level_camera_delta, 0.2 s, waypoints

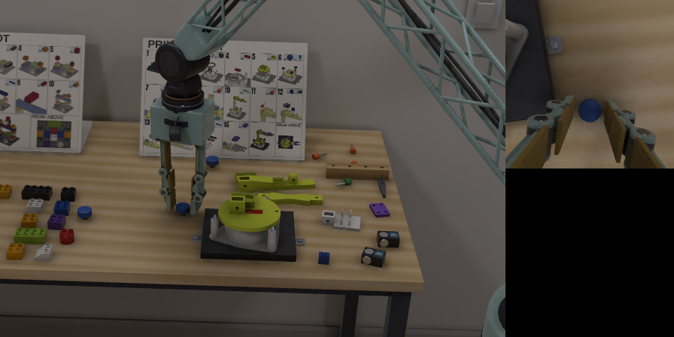R -121 974 1623, 0 100 0, -96 0 28, 45. Base. Camera 1813, 2 48 88, 100 -4 0

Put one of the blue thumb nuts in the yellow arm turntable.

R500500500500500500473
